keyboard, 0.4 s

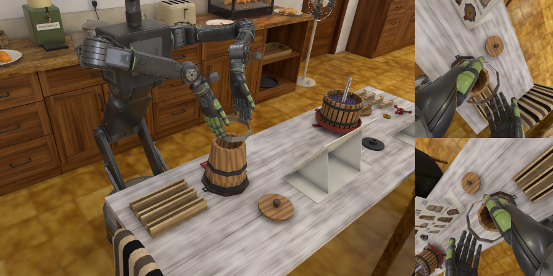R 104 581 1076, 75 39 54, -5 84 -54, 30, tips 56 104 74, 27 143 96, 4 154 101, -18 145 97, -40 123 85. L 122 578 1098, -44 40 -80, -57 -81 -10, 30, tips 55 -104 75, 27 -144 97, 4 -153 102, -18 -145 97, -40 -123 85. Base. Camera 1679, 2 55 83, 100 -4 0

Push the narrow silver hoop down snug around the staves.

R> a7 f9 s9 k3 e1 j3 x19 middle 0 -1 1 L> d7 f10 w8 i2 q1 l2 x7 middle 0 1 1
